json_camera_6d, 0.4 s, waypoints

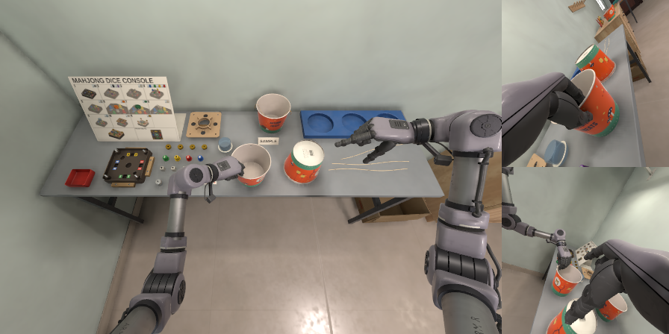R 298 -47 551, -49 42 77, -84 -46 -28, 72, tips 15 -12 123, 26 105 125, 5 44 75, -11 40 66, -27 38 60. L -54 34 756, 18 24 95, -84 53 2, 0, tips 15 -41 124, 21 -55 126, 5 -54 124, -11 -51 122, -30 -56 109. Base. Head 0 62. Camera 1596, 0 -47 -88
{"right": {"position": [0.298, -0.047, 0.551], "rotation": [-0.235, 0.782, -0.578, -0.842, -0.461, -0.281], "gripper": 0.072, "thumb": [0.015, -0.012, 0.123], "index": [0.026, 0.105, 0.125], "middle": [0.005, 0.044, 0.075], "ring": [-0.011, 0.040, 0.066], "little": [-0.027, 0.038, 0.060]}, "left": {"position": [-0.054, 0.034, 0.756], "rotation": [0.505, 0.811, -0.296, -0.845, 0.535, 0.025], "gripper": 0.000, "thumb": [0.015, -0.041, 0.124], "index": [0.021, -0.055, 0.126], "middle": [0.005, -0.054, 0.124], "ring": [-0.011, -0.051, 0.122], "little": [-0.030, -0.056, 0.109]}, "base": [0.000, 0.000, 0.000], "head": [0.001, 1.083]}

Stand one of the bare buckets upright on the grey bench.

{"right": {"position": [0.297, -0.047, 0.551], "rotation": [-0.233, 0.782, -0.577, -0.842, -0.460, -0.283], "gripper": 0.072, "thumb": [0.015, -0.012, 0.123], "index": [0.026, 0.105, 0.125], "middle": [0.005, 0.044, 0.075], "ring": [-0.011, 0.040, 0.067], "little": [-0.027, 0.037, 0.060]}, "left": {"position": [-0.055, 0.034, 0.759], "rotation": [0.505, 0.811, -0.296, -0.844, 0.535, 0.025], "gripper": 0.000, "thumb": [0.015, -0.040, 0.124], "index": [0.021, -0.054, 0.126], "middle": [0.005, -0.054, 0.125], "ring": [-0.011, -0.049, 0.122], "little": [-0.030, -0.055, 0.109]}, "base": [-0.001, -0.001, 0.000], "head": [0.002, 1.083]}
